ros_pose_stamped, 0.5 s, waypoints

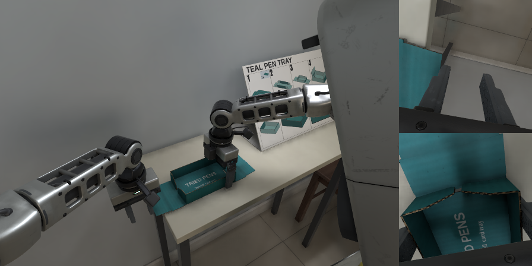R 496 -8 12, 0 3 -100, -99 -13 0, 103. L 440 242 15, 1 -2 -100, -13 99 -2, 38. Base. Camera 38 241 529, 76 -31 -58, -39 -92 -1
right_pose: {position: {x: 0.4955, y: -0.0083, z: 0.0124}, orientation: {x: -0.752, y: 0.659, z: 0.012, w: 0.011}}
right_gripper: {position: 0.1031}
left_pose: {position: {x: 0.4400, y: 0.2419, z: 0.0146}, orientation: {x: -0.064, y: 0.998, z: -0.009, w: 0.002}}
left_gripper: {position: 0.0383}
base: {forward: 0.0000, left: 0.0000, turn_left: 0.000}

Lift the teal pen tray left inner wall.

right_pose: {position: {x: 0.4947, y: -0.0081, z: 0.0084}, orientation: {x: -0.752, y: 0.659, z: 0.010, w: 0.011}}
right_gripper: {position: 0.1000}
left_pose: {position: {x: 0.4417, y: 0.2240, z: 0.0315}, orientation: {x: -0.066, y: 0.993, z: -0.099, w: 0.006}}
base: {forward: -0.0001, left: -0.0001, turn_left: 0.000}
